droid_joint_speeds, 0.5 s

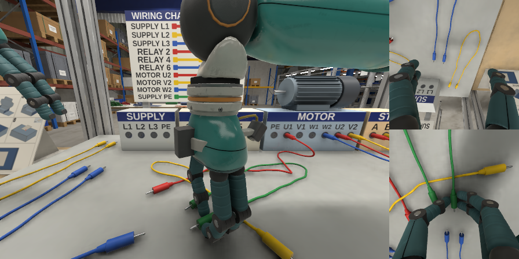R joints 90 38 -72 117 80 -91 -110, 359 -21 17, 1 0 -100, -89 -46 -1, 11, tips 0 -15 146, 12 13 147, -12 13 147. L joints 76 91 -44 123 95 -90 -37, 428 309 159, 20 0 -98, -1 100 -1, 126, tips 0 75 145, 12 -74 147, -12 -74 147. Torso joints 452. Base. Head 0 15. Camera 199 0 184, 97 0 -26, 0 -100 0

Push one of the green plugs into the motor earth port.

[0.00, 0.00, 0.00, 0.00, 0.00, 0.00, 0.00, 1.00, 0.000, 0.018, -0.010, 0.000, -0.010, -0.005, 0.000, -0.009, -0.005, 0.00, 0.00, 0.00, 0.00, 0.00, 0.00, 0.00, 0.00, 0.000, 0.000, 0.000, 0.000, 0.000, 0.000, 0.000, 0.000, 0.000, 0.000, 0.000, 0.000, 0.000, 0.00, 0.00]
